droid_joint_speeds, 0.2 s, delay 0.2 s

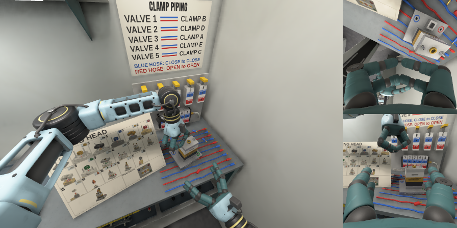R joints -38 37 -22 134 9 9 93, 357 -65 1011, 76 64 7, 64 -77 0, 112, tips 19 -66 131, 19 66 131, -19 66 131, -19 -66 131. L joints 88 28 -84 94 -80 88 36, 448 36 1051, -13 -19 -97, 86 -50 -2, 5, tips 19 10 108, 19 -11 108, -19 -6 108, -19 6 108. Torso joints 759. Base. Camera 137 13 1471, 77 12 -62, 16 -99 0

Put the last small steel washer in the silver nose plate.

[0.01, -0.01, -0.01, 0.00, 0.00, -0.01, 0.00, 0.00, 0.000, 0.000, 0.000, 0.000, 0.000, 0.000, 0.000, 0.000, 0.000, 0.000, 0.000, 0.000, 0.00, 0.01, 0.00, 0.00, 0.00, 0.00, -0.01, 1.00, 0.000, 0.000, 0.000, 0.000, 0.000, 0.000, 0.000, 0.000, 0.000, 0.000, 0.000, 0.000, 0.000, 0.039, -0.041, 0.00]
